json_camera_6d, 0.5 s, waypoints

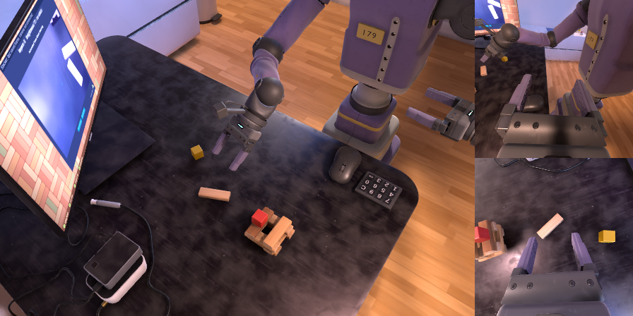R -27 -2 804, -54 80 25, -63 -58 51, 54. L 370 -109 693, -70 -49 52, 71 -57 41, 68. Camera 1459, -5 -62 -78
{"right": {"position": [-0.027, -0.002, 0.804], "rotation": [-0.551, -0.117, -0.826, -0.635, -0.584, 0.506], "gripper": 0.054}, "left": {"position": [0.370, -0.109, 0.693], "rotation": [-0.091, -0.659, -0.746, 0.711, -0.568, 0.415], "gripper": 0.068}}

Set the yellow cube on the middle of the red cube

{"right": {"position": [-0.092, -0.051, 0.892], "rotation": [-0.620, -0.181, -0.763, -0.495, -0.664, 0.560], "gripper": 0.054}, "left": {"position": [0.370, -0.109, 0.693], "rotation": [-0.092, -0.660, -0.745, 0.711, -0.567, 0.415], "gripper": 0.068}}
